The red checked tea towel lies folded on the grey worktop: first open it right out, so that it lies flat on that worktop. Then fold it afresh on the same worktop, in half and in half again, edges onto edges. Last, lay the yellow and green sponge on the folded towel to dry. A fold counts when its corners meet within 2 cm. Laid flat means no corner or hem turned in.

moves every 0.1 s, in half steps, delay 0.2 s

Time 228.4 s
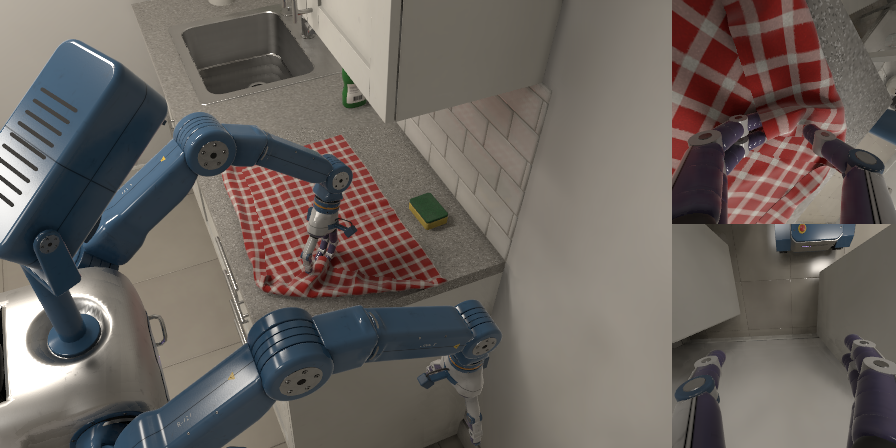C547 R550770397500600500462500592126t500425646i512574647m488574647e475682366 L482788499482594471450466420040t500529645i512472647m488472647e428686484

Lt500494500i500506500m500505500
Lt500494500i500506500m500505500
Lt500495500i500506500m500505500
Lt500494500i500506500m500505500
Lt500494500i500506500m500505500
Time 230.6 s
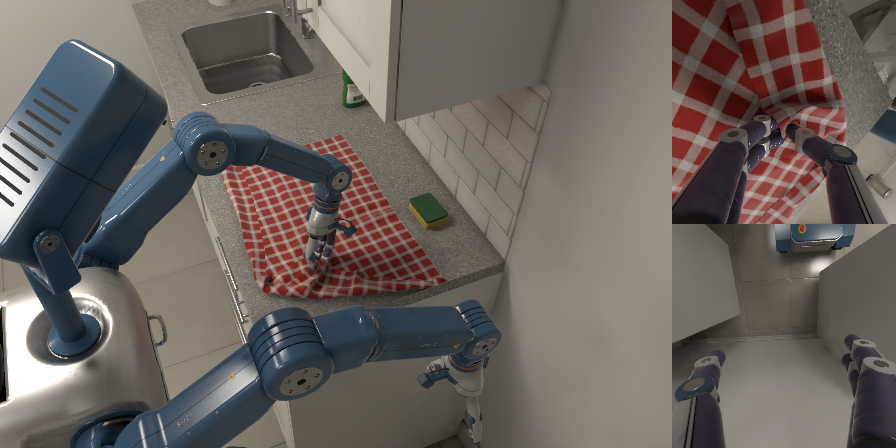C547 R550770397499600500462500592126t500425646i512574647m488574647e475682366 L482787498483595472451467419000t500509646i512494648m488495647e426684482

L493452475512488496500
L492458471510484497500
L493464462509478498500
L493468457507472499500
L493476459506474501500
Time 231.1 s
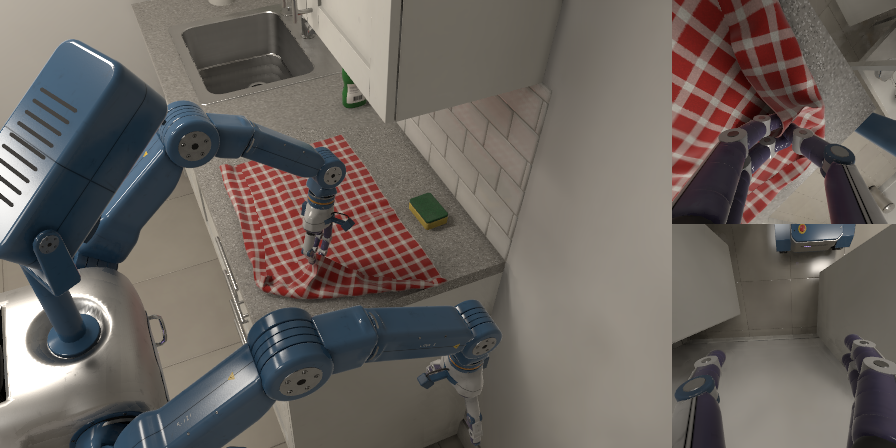C547 R550770397499600500462500592126t500425646i512574647m488574647e475682366 L481777493488597480458476412000t500507646i512494648m488502644e421673474

L494484467503478500500
L494492479503486500500
hold
hold
hold
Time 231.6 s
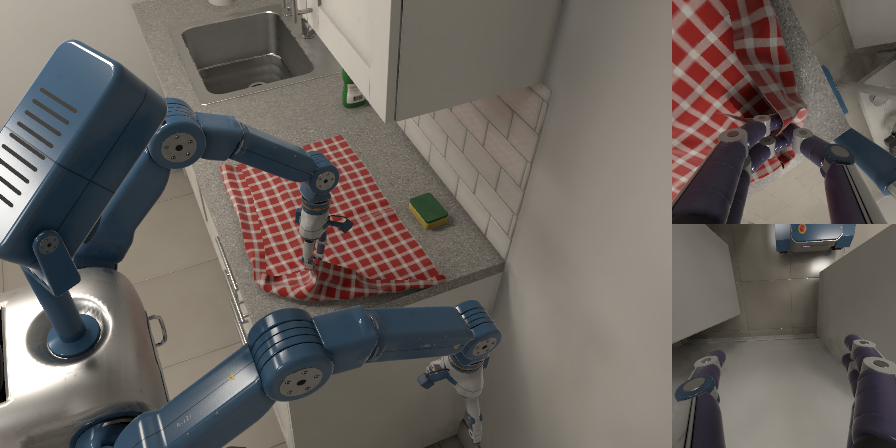C547 R550770397499600500462500592126t500425646i512574647m488574647e475682366 L480773485491598482475481405000t500507646i512494648m488502644e419668468

hold
hold
hold
hold
hold
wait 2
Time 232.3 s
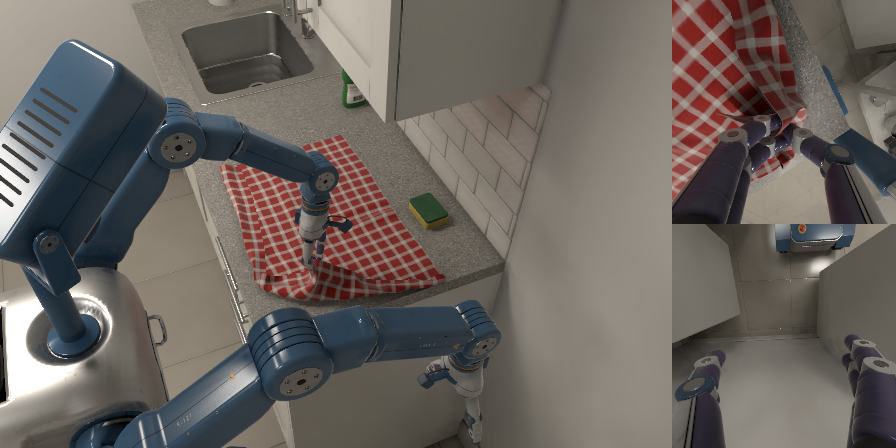C547 R550770397500600500462500592126t500425646i512574647m488574647e475682366 L480773485491598482474480405000t500507646i512494648m488502644e419668468

hold
hold
hold
hold
hold
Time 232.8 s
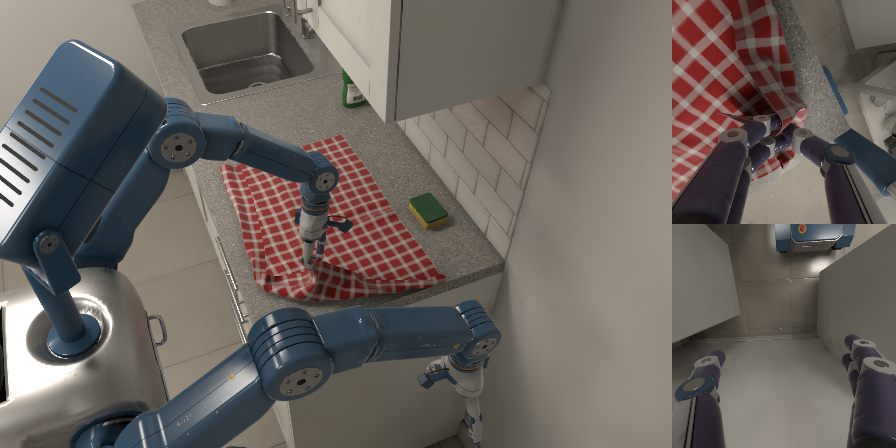C547 R550770397500600500462500592126t500425646i512574647m488574647e475682366 L480773485491598482474480405000t500507646i512494648m488502644e419668468

hold
hold
hold
hold
hold
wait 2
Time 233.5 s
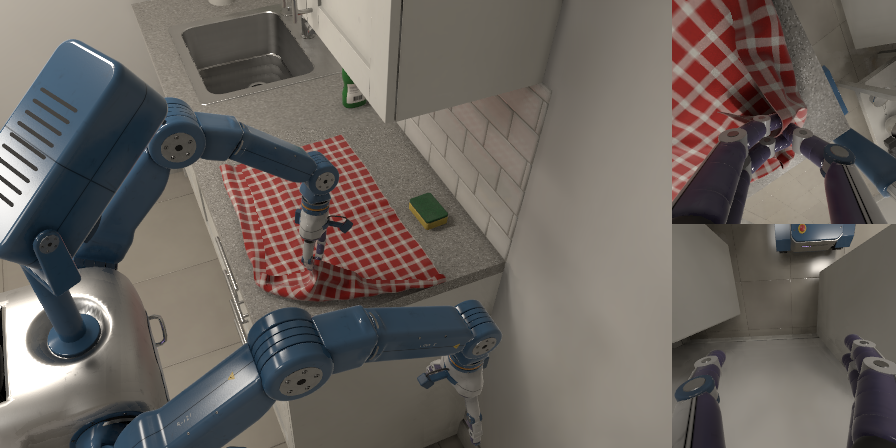C547 R550770397500600500462500592126t500425646i512574647m488574647e475682366 L480773485491598482474480405000t500507646i512494648m488502644e419668468

hold
hold
hold
hold
hold
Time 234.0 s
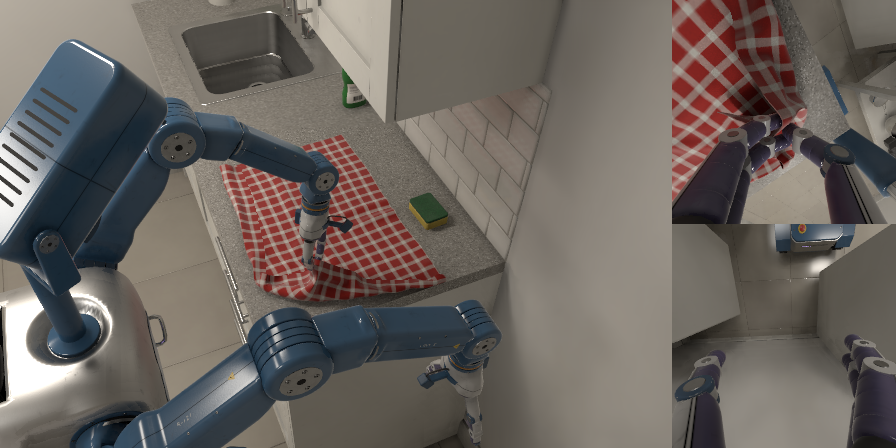C547 R550770397500600500462500592126t500425646i512574647m488574647e475682366 L480773485491598482474480405000t500507646i512494648m488502644e419668468

hold
hold
hold
hold
hold
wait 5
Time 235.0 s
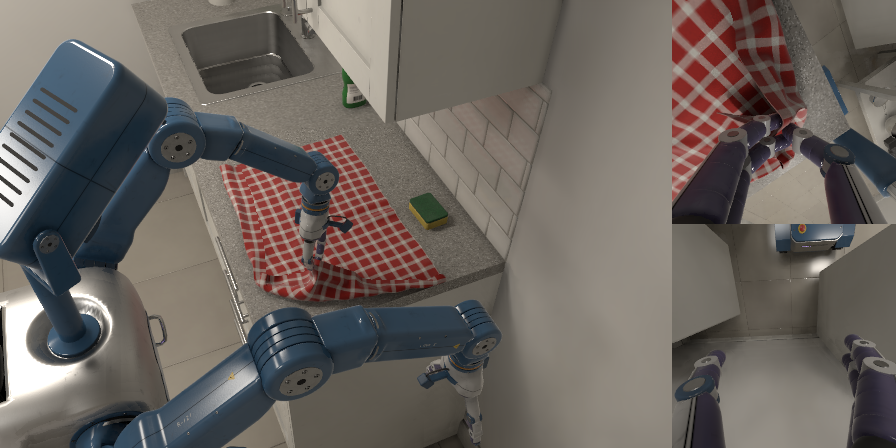C547 R550770397500600500462500592126t500425646i512574647m488574647e475682366 L480773485491598482474480405000t500507646i512494648m488502644e419668468

hold
hold
hold
hold
hold
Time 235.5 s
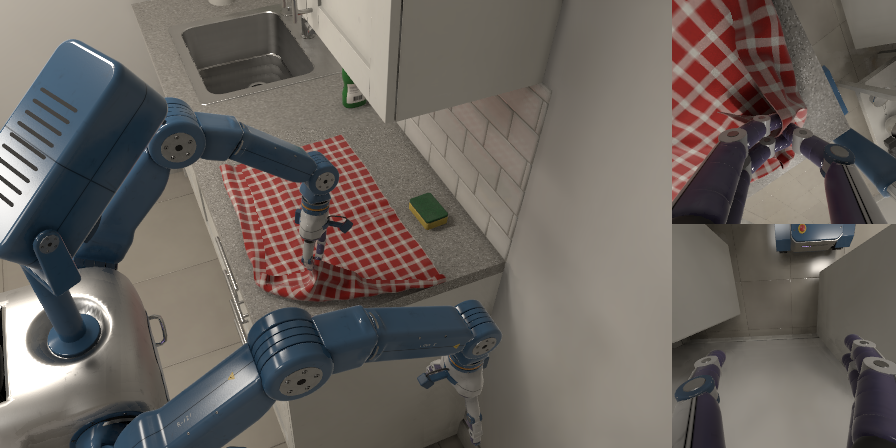C547 R550770397500600500462500592126t500425646i512574647m488574647e475682366 L480773485491598482474480405000t500507646i512494648m488502644e419668468

hold
hold
hold
hold
hold
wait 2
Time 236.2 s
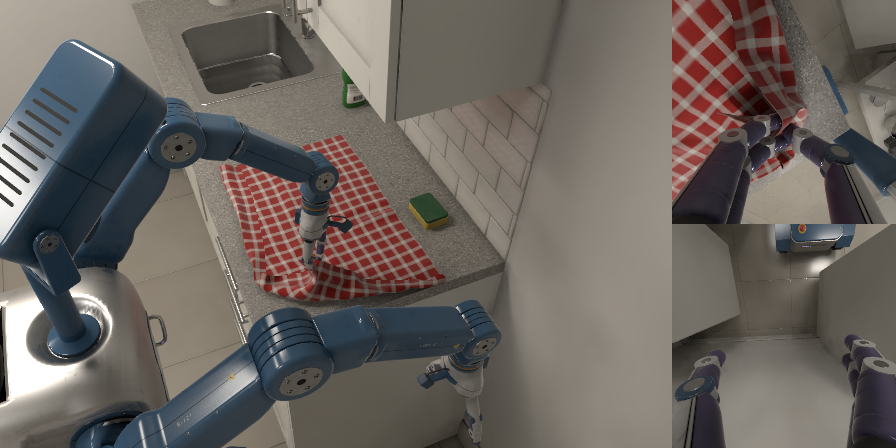C547 R550770397500600500462500592126t500425646i512574647m488574647e475682366 L480773485491598482474480405000t500507646i512494648m488502644e419668468

hold
hold
hold
hold
hold
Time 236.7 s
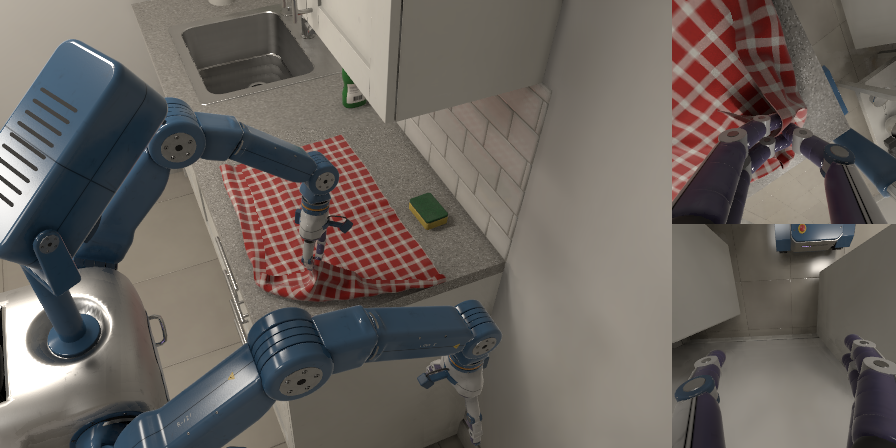C547 R550770397500600500462500592126t500425646i512574647m488574647e475682366 L480773485491598482474480405000t500507646i512494648m488502644e419668468

hold
hold
hold
hold
hold
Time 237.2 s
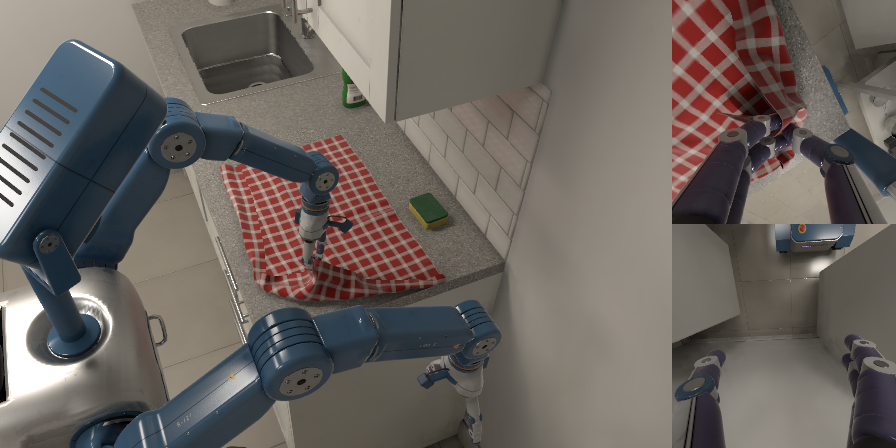C547 R550770397500600500462500592126t500425646i512574647m488574647e475682366 L480773485491598482474480405000t500507646i512494648m488502644e419668468

hold
hold
hold
hold
hold
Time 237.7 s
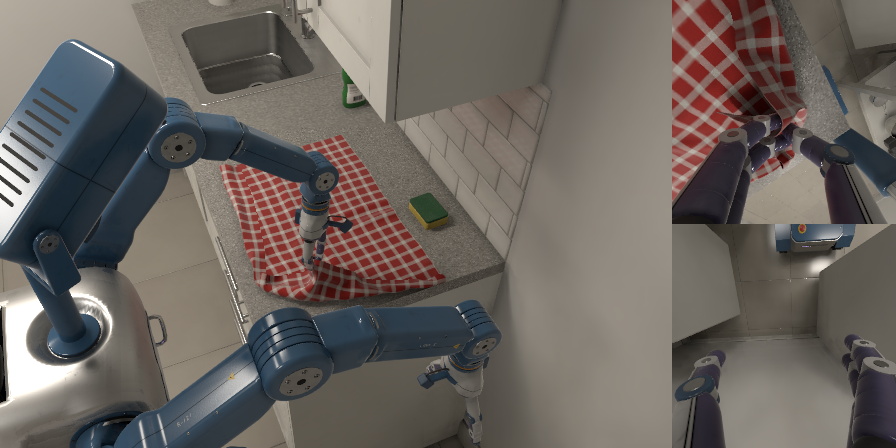C547 R550770397500600500462500592126t500425646i512574647m488574647e475682366 L480773485491598482474480405000t500507646i512494648m488502644e419668468

hold
hold
hold
hold
hold
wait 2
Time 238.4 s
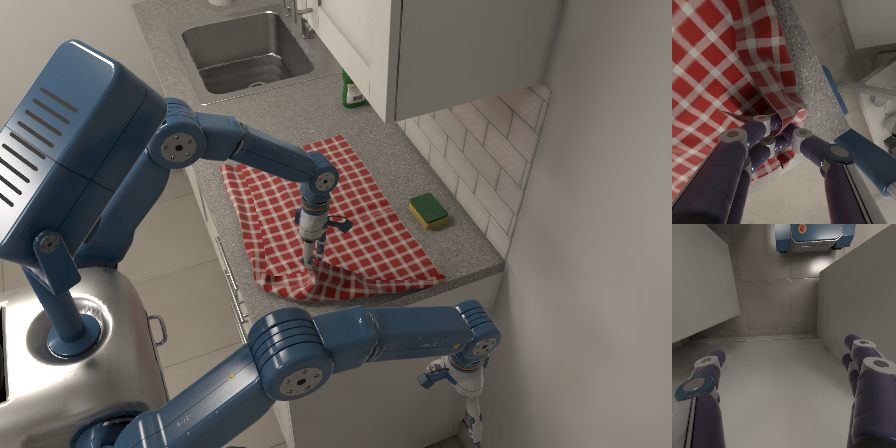C547 R550770397500600500462500592126t500425646i512574647m488574647e475682366 L480773485491598482474480405000t500507646i512494648m488502644e419668468

hold
hold
hold
hold
hold
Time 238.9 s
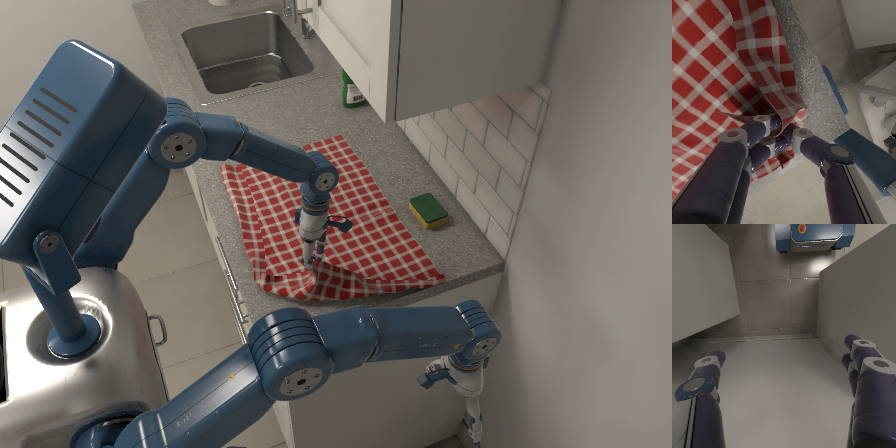C547 R550770397500600500462500592126t500425646i512574647m488574647e475682366 L480773485491598482474480405000t500507646i512494648m488502644e419668468

hold
hold
hold
hold
hold
